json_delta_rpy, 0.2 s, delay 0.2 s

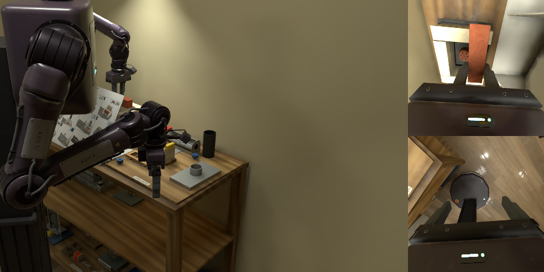R 288 -106 188, 0 0 -100, 0 -100 0, 110. L 196 677 188, -4 5 -100, -77 -64 0, 32. Base. Camera 193 -1067 776, 22 89 -41, 98 -21 6

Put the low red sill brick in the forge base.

{"left": {"position": {"x": -12.1, "y": 7.1, "z": -6.1}, "grip": 0.00}}
